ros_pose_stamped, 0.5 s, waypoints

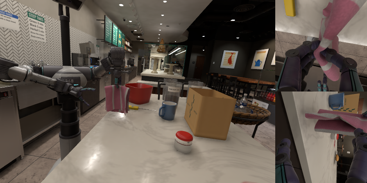R 322 55 967, 56 76 -34, 24 24 94, 83, tips 0 -50 96, 8 49 97, -8 49 97. L 423 167 1043, -15 15 -98, 69 -69 -21, 0, tips 0 4 93, 8 -5 95, -8 -5 95. Camera 1007 -164 1176, -76 61 -22, 61 79 8
right_pose: {position: {x: 0.3223, y: 0.0550, z: 0.9671}, orientation: {x: 0.275, y: 0.771, z: 0.550, w: 0.167}}
right_gripper: {position: 0.0832}
right_thumb: {thumb_x: 0.0000, thumb_y: -0.0499, thumb_z: 0.0960}
right_index: {index_x: 0.0076, index_y: 0.0491, index_z: 0.0969}
right_middle: {middle_x: -0.0076, middle_y: 0.0491, middle_z: 0.0969}
left_pose: {position: {x: 0.4231, y: 0.1670, z: 1.0432}, orientation: {x: -0.919, y: -0.380, z: 0.040, w: 0.098}}
left_gripper: {position: 0.0000}
left_thumb: {thumb_x: 0.0000, thumb_y: 0.0037, thumb_z: 0.0932}
left_index: {index_x: 0.0076, index_y: -0.0052, index_z: 0.0952}
left_middle: {middle_x: -0.0076, middle_y: -0.0051, middle_z: 0.0954}

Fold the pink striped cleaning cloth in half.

right_pose: {position: {x: 0.3222, y: 0.0551, z: 0.9671}, orientation: {x: 0.275, y: 0.771, z: 0.550, w: 0.167}}
right_thumb: {thumb_x: 0.0000, thumb_y: -0.0495, thumb_z: 0.0960}
right_index: {index_x: 0.0076, index_y: 0.0490, index_z: 0.0969}
right_middle: {middle_x: -0.0076, middle_y: 0.0490, middle_z: 0.0970}
left_pose: {position: {x: 0.4438, y: 0.1462, z: 1.0408}, orientation: {x: -0.923, y: -0.383, z: 0.008, w: 0.021}}
left_thumb: {thumb_x: 0.0000, thumb_y: -0.0053, thumb_z: 0.0880}
left_index: {index_x: 0.0076, index_y: 0.0029, index_z: 0.0910}
left_middle: {middle_x: -0.0076, middle_y: 0.0033, middle_z: 0.0912}
